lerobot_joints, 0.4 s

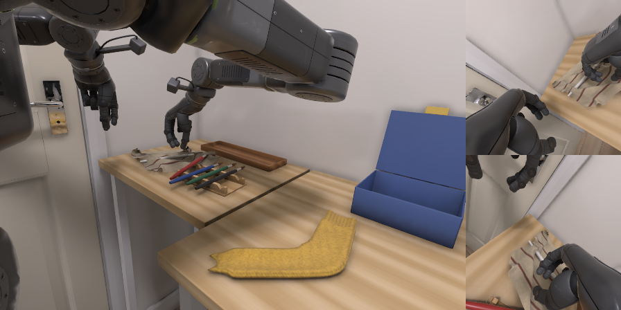R joints 56 65 -62 99 82 -52 -12, 490 -299 76, 1 0 -100, 76 65 0, 18, tips 15 31 124, 23 64 125, 6 64 125, -10 40 65, -21 39 59. L joints 87 -4 -90 94 49 -97 98, 427 -132 152, 1 0 -100, -100 -5 -1, 38, tips 15 -20 125, 24 -73 126, 7 -73 125, -10 -40 66, -22 -39 60. Torso joints 327. Base. Camera -242 -285 273, 93 -22 -30, -22 -97 3
{"right_j1.pos": 55.9, "right_j2.pos": 64.9, "right_j3.pos": -61.6, "right_j4.pos": 99.1, "right_j5.pos": 82.1, "right_j6.pos": -51.7, "right_j7.pos": -12.2, "right_grip.pos": 19, "right_thumb_x.pos": 15.3, "right_thumb_y.pos": 30.7, "right_thumb_z.pos": 123.8, "right_index_x.pos": 23.4, "right_index_y.pos": 63.5, "right_index_z.pos": 125.0, "right_middle_x.pos": 6.4, "right_middle_y.pos": 64.2, "right_middle_z.pos": 124.7, "right_ring_x.pos": -10.2, "right_ring_y.pos": 40.1, "right_ring_z.pos": 65.5, "right_little_x.pos": -21.5, "right_little_y.pos": 39.1, "right_little_z.pos": 59.3, "left_j1.pos": 87.4, "left_j2.pos": -3.7, "left_j3.pos": -90.1, "left_j4.pos": 94.1, "left_j5.pos": 49.4, "left_j6.pos": -96.6, "left_j7.pos": 98.0, "left_grip.pos": 39, "left_thumb_x.pos": 14.9, "left_thumb_y.pos": -20.5, "left_thumb_z.pos": 124.6, "left_index_x.pos": 23.8, "left_index_y.pos": -73.1, "left_index_z.pos": 125.5, "left_middle_x.pos": 6.6, "left_middle_y.pos": -73.4, "left_middle_z.pos": 125.2, "left_ring_x.pos": -9.8, "left_ring_y.pos": -40.2, "left_ring_z.pos": 65.7, "left_little_x.pos": -21.6, "left_little_y.pos": -39.2, "left_little_z.pos": 59.8, "t1.pos": 327.3, "forward.pos": 0.0, "left.pos": 0.0, "turn_left.pos": 0.0}

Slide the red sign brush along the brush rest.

{"right_j1.pos": 50.8, "right_j2.pos": 72.3, "right_j3.pos": -59.9, "right_j4.pos": 101.0, "right_j5.pos": 95.4, "right_j6.pos": -50.8, "right_j7.pos": -32.1, "right_grip.pos": 20, "right_thumb_x.pos": 15.2, "right_thumb_y.pos": 29.1, "right_thumb_z.pos": 124.2, "right_index_x.pos": 23.5, "right_index_y.pos": 63.7, "right_index_z.pos": 125.1, "right_middle_x.pos": 6.4, "right_middle_y.pos": 63.3, "right_middle_z.pos": 125.2, "right_ring_x.pos": -9.9, "right_ring_y.pos": 40.1, "right_ring_z.pos": 66.9, "right_little_x.pos": -21.4, "right_little_y.pos": 38.8, "right_little_z.pos": 60.3, "left_j1.pos": 87.4, "left_j2.pos": -3.6, "left_j3.pos": -90.1, "left_j4.pos": 94.0, "left_j5.pos": 49.4, "left_j6.pos": -96.6, "left_j7.pos": 98.0, "left_grip.pos": 40, "left_thumb_x.pos": 15.0, "left_thumb_y.pos": -20.0, "left_thumb_z.pos": 124.3, "left_index_x.pos": 23.7, "left_index_y.pos": -73.9, "left_index_z.pos": 125.4, "left_middle_x.pos": 6.4, "left_middle_y.pos": -72.6, "left_middle_z.pos": 125.1, "left_ring_x.pos": -9.8, "left_ring_y.pos": -40.1, "left_ring_z.pos": 65.5, "left_little_x.pos": -21.3, "left_little_y.pos": -39.2, "left_little_z.pos": 59.5, "t1.pos": 327.3, "forward.pos": 0.1, "left.pos": 0.0, "turn_left.pos": 0.0}
